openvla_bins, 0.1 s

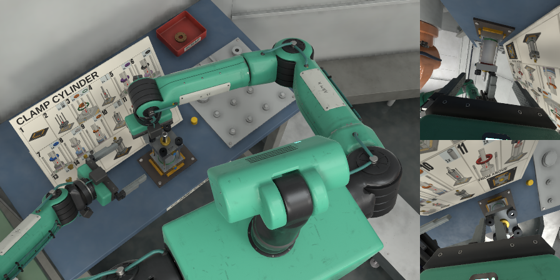R -157 -10 1419, -4 42 90, 88 -41 23, 20. L -218 61 1397, 72 -50 49, -67 -68 29, 110. Base. Camera 1436, 4 -42 -91

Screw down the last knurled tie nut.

128 128 128 128 128 128 81 128 128 128 128 128 128 254 128 128 128
